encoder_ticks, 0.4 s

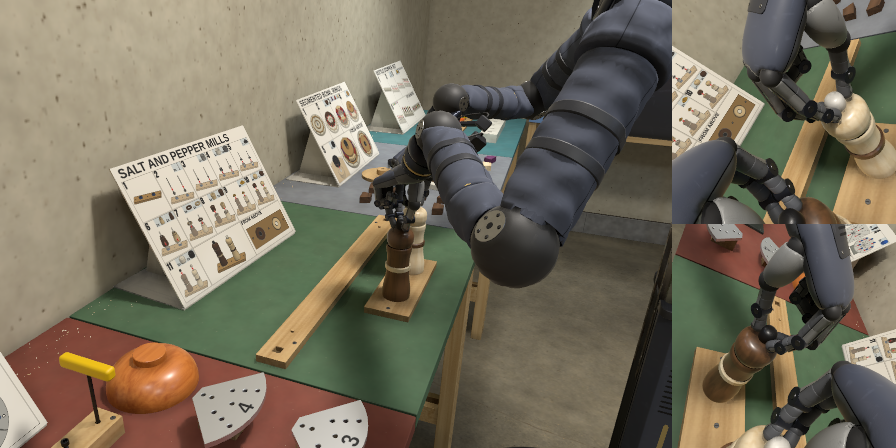R joints 35 36 -63 116 47 -61 1, 404 -28 175, -1 0 -100, 43 90 -1, 11, tips 14 31 124, 24 57 126, 6 58 125, -10 40 63, -21 39 57. L joints 18 40 -50 126 25 -69 25, 397 91 175, 0 1 -100, -79 61 1, 11, tips 16 -34 124, 24 -61 125, 6 -59 125, -10 -40 60, -21 -39 55. Torso joints 884. Base. Camera 120 1014 579, 38 -84 -39, -91 -41 2
2442,2458,1333,3367,2579,1351,2063,11,14,31,124,24,57,126,6,58,125,-10,40,63,-21,39,57,2254,2502,1478,3486,2330,1260,2328,11,16,-34,124,24,-61,125,6,-59,125,-10,-40,60,-21,-39,55,884,0,0,2048

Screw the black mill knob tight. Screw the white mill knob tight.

2276,2310,1394,3436,2080,1065,2587,0,18,46,120,22,49,123,6,53,122,-10,40,59,-21,39,54,2456,2558,1369,3325,2873,1358,1651,0,16,-48,119,22,-52,123,6,-53,123,-10,-41,58,-21,-40,53,885,0,0,2048
